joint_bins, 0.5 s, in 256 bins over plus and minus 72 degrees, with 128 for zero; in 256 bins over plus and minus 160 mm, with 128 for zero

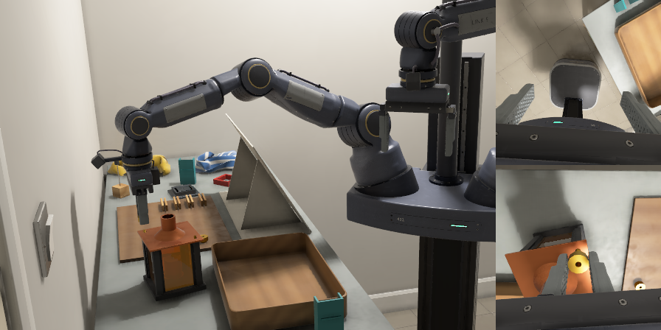R joints 38 50 3 39 -19 79 -166, 521 -602 168, 1 -1 -100, -75 -66 0, 25. L joints -37 32 0 75 -16 86 39, 446 2 354, 0 0 -100, 0 -100 0, 110. Torso joints 593. Base. Camera 1642 215 700, -86 -41 -30, -42 91 -6

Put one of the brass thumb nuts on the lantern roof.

129 130 128 130 128 124 128 0 128 128 128 128 128 128 128 255 128 128 128 128
